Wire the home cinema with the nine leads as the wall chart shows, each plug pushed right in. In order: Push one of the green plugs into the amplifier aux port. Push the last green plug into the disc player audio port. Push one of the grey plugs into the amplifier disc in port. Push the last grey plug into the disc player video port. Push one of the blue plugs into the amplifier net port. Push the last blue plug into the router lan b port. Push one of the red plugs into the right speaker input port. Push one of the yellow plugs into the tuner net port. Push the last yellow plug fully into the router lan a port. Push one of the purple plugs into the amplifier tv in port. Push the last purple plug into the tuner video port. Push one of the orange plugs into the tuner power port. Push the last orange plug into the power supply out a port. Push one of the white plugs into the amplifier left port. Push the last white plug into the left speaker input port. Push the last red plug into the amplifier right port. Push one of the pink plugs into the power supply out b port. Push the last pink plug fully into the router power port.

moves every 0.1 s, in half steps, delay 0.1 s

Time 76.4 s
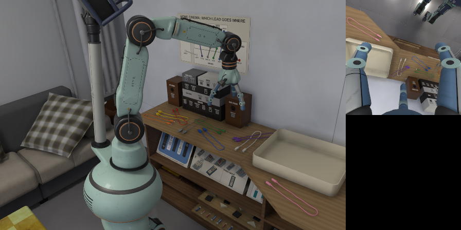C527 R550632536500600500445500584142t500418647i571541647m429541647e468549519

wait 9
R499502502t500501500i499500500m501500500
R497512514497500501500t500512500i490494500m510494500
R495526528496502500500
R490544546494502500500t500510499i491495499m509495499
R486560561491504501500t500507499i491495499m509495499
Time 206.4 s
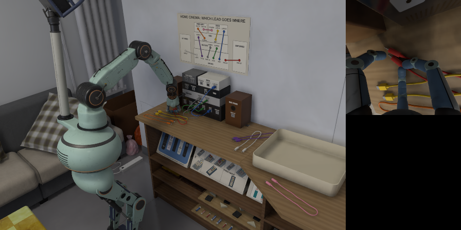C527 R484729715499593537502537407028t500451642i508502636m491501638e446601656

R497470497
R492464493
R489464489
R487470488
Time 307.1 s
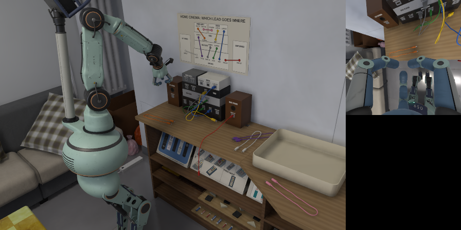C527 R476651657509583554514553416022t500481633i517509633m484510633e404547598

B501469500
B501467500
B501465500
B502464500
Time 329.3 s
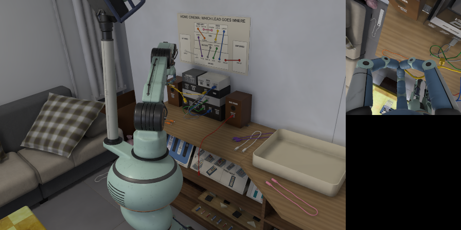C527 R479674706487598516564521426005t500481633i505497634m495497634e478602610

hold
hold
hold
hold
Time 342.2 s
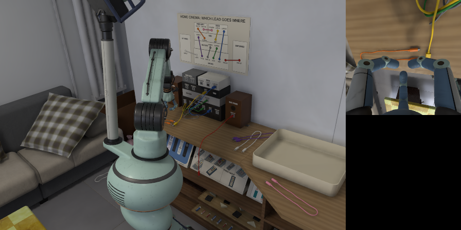C527 R476708680494598520526521406022t500481633i517510632m483510633e478588603

R493530506
R494522504
R496516505
hold
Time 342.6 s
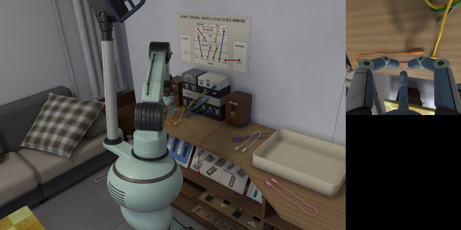C527 R474715682494598520526521406022t500481633i517510632m483510633e477593606

hold
hold
hold
R501486498500496500500
R501472498500492500500
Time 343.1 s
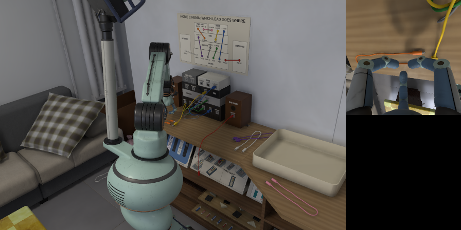C527 R474715682494598520526521406022t500481633i517510632m483510633e477593606

R506472496497480497500
R509482495496468494500
R511490494496460494500
R514494493494454493500
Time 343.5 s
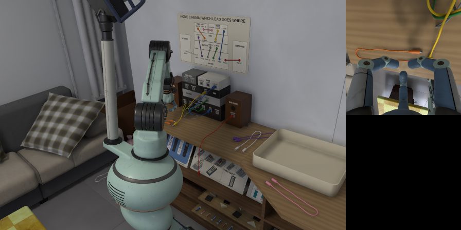C527 R475710681494598517544518412022t500481633i517510632m483510633e478591605

R515496491494450493500
R515498491493448495500
R515500491493448497500
R513500490494448498500
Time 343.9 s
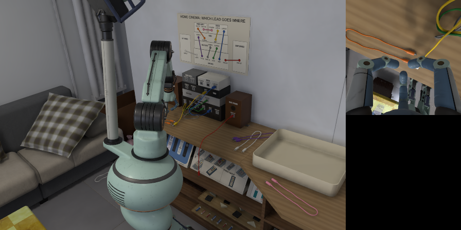C527 R478709679493599511571513430022t500481633i517510632m483510633e479591605

R512500492494448498500
R515502491494448500500
R515502491496448500500
R515500491495450502500
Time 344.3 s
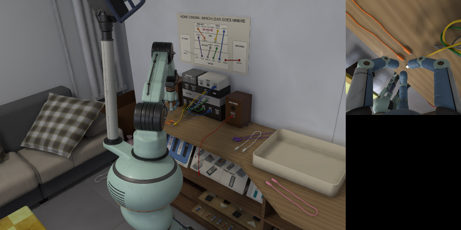C527 R481709677491600504592510462022t500481633i517510632m483510633e481593606

R513500490497450503500
R513500490497448503500
R515500491496448505500
R515502491495448507500
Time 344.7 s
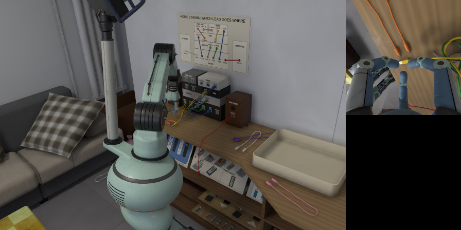C527 R484709674489599496599511505022t500481633i517510632m483510633e483596607

R515502491497450507500
R514502493499450508500
R512504492499450508500
R513508490496452509500
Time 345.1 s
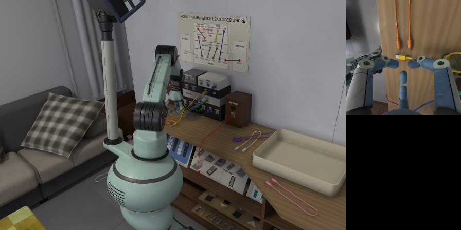C527 R487709672486598490589517541022t500481633i517510632m483510633e485599608

R512512492496458509500
R510516496499464508500
R509528495500472506500
R506536496500480504500
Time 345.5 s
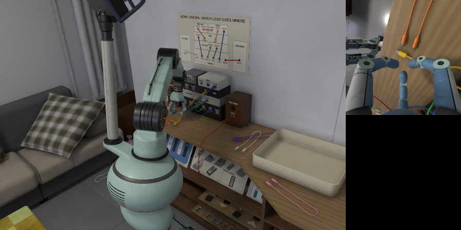C527 R489712670484597484574523564022t500481633i517510632m483510633e487602609

R503538499501488503500
R502530501
R500518500
hold
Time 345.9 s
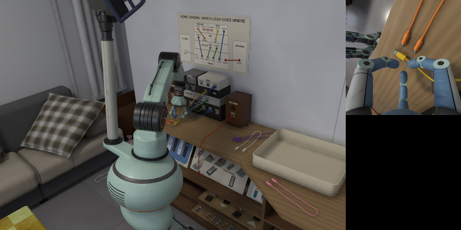C527 R490719670484597482566524571022t500481633i517510632m483510633e488608611

hold
R500500500
Rt500488505
Rt500476509
Rt500477508
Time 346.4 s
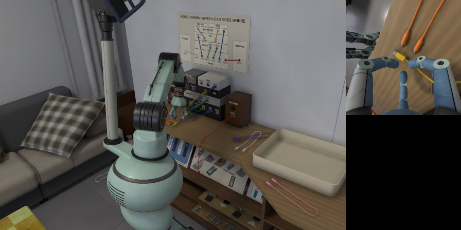C527 R490720670484597483566524571024t500479634i517510632m483510633e488608611

Rt500481504
hold
hold
Rt500499500
